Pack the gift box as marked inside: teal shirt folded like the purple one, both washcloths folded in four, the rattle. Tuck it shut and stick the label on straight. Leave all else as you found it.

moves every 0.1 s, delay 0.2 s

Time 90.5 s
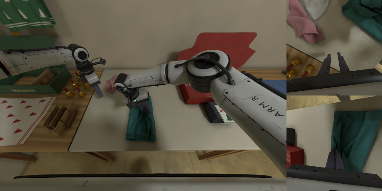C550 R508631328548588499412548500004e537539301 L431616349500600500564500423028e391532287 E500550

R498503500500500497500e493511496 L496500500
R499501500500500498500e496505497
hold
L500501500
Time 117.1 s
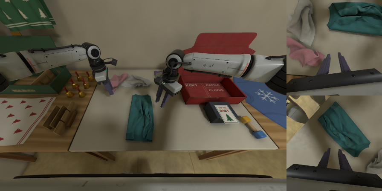C550 R525615334488599493446499584033e594537297 L450616356509600502520500402036e402536294 E500550

R505500520499514502500 L509501503500506499497
R505501520499514502504 L508501503500505499500
R506501521500515502500 L509502503501505499500
R505501520500515502500 L508502503501505499500
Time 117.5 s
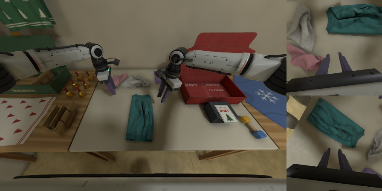C550 R527615343484599495466499594033e593537297 L454616358511599501512500401037e406535296 E500550

R505502520500515502500 L508502503500505499503
R505503519500514501500 L507502503500505499500
R505504517499512501500 L506502502500504499500
R504503513500509501500 L505501501500503499500
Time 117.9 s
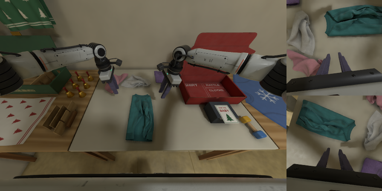C550 R530616352481598498488500599037e592538298 L457617359513599500504500400034e408537297 E500550

R503502509500506501500 L504501501500503499496
R502501504500503501503
R500501501500501500500
L500500500500500500506
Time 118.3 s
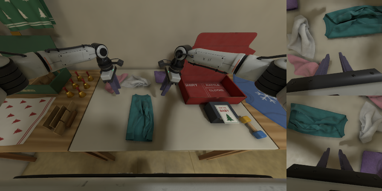C550 R531617357479598499500501600037e590540298 L459618359514599500499500400040e410538298 E500550

hold
R501500500500500500496
hold
R500500500
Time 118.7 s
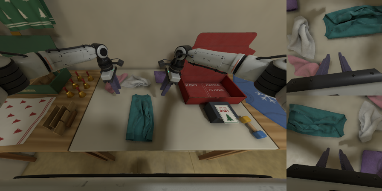C550 R531618357479598500501501600040e590540298 L459618359514599500499500400036e410538298 E500550

R500500500500500500506
hold
R500500500
hold
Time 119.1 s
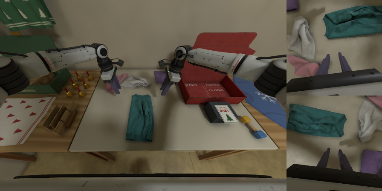C550 R531618357479598500501501600036e590540298 L459618359514599500499500400036e410538298 E500550

hold
R494500504 L507501503
R488501508 L514501507
R483503511 L521503509500500501500
R481504512501500499504 L525505510501500501504
R480506511 L526506510
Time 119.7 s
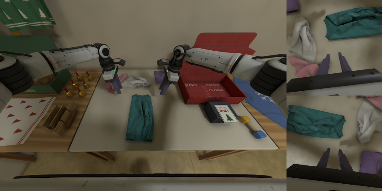C550 R528618359479598499501501600036e584540300 L463618361514599500499500400036e416539300 E500550

R480508510 L523507508
R482510509 L520509506500499501500
R483511508501500499505 L518511504
R485513506 L516513503
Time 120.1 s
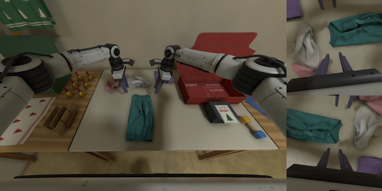C550 R519621364480598500501500600040e573543303 L474621365513599500499500400040e428542303 E500550

R486515504501500500497 L513515502501500500500
R489517502 L511517501501500500503
R491518500 L509519500
R494515500 L507517500e512506500
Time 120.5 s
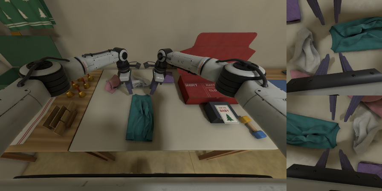C550 R513627366481598500500500600041e565547303 L480627366512599500500500400040e435546303 E500550

R496512500 L504512500500500500497
R497506500 L502505500
hold
hold
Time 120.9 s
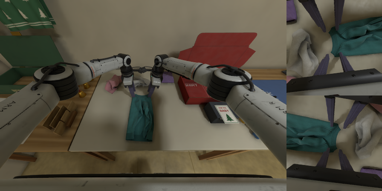C550 R510633366481598501500499600038e561550303 L483634366512599500500500400043e439548303 E500550

hold
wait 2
L500501500
R500501500
R500503499499500499500 L500502499
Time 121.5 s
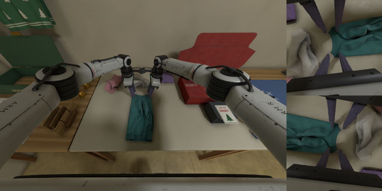C550 R510633366481598501501499600038e561550303 L483634366512599500500500400038e439548303 E500550

R500504498 L500503500
R500504498500500499500 L500504500500500501500
R501504499500501498500 L500504500
R500504500 L500504499
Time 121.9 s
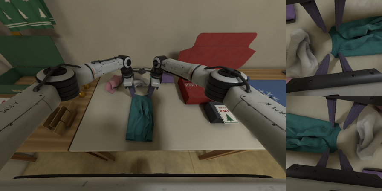C550 R510635365482598500501500600038e560550303 L483635366512599500500500400038e440549303 E500550

R499504499500500499500 L500504499
R500504499 L500504499
R500505499500500499500 L500505499
R500506500 L500506499500500501500
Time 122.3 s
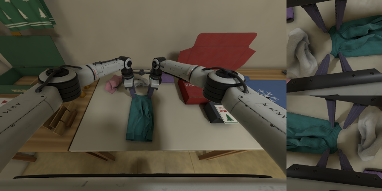C550 R510636365484599500501500600038e559551303 L483637366511599500500500400038e440550303 E500550

R501500500 L500500500500500500500
hold
L500501500500500500500
hold
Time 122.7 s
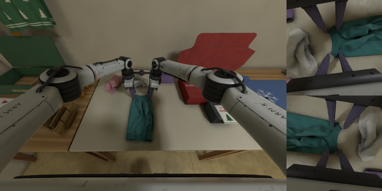C550 R510636365485599500501500600038e558551303 L483636366511599500500500400038e440550303 E500550

hold
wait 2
R500502501 L500502500
R500503501 L500503500
hold
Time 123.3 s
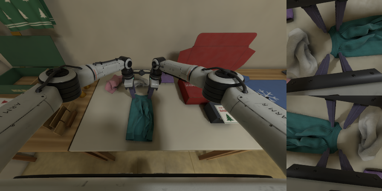C550 R511636365484599500501500600038e558551303 L483636366511599501500501400038e440550303 E500550

R499503500 L500503500
L500504500
R500503500500500500495 L500504500500500500495
hold
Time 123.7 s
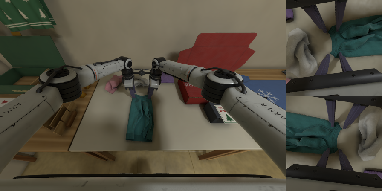C550 R510637365485599500501500600038e558551303 L483637366511599501500501400038e440550303 E500550

R499504501
R499504501500500500505 L500504499500500500505
hold
hold
R500503500501500500494 L500504500500500500494
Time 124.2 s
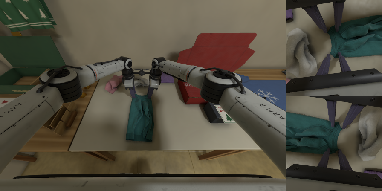C550 R510637365485599499501501600034e557551303 L483637366511599500500501400033e440550303 E500550

R500504499 L500504499
R500504499501500500494 L500504498500500500489
R500503498 L500504497
R500504498500500500495 L500504498500500500494
